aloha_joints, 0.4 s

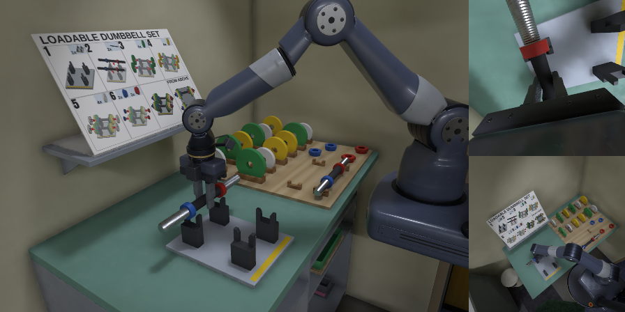R joints -34 56 65 0 60 124, 516 307 103, 0 0 -100, -100 0 0, 25. Torso joints 550. Base. Camera 29 863 517, 53 -76 -37, -83 -56 -3
[-0.596, 0.977, 1.127, -0.002, 1.042, 2.173, 0.22, 0.550, 0.000, 0.000, 0.000]

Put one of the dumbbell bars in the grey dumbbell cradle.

[-0.595, 0.987, 1.132, -0.002, 1.026, 2.171, 0.00, 0.551, 0.000, 0.000, 0.000]
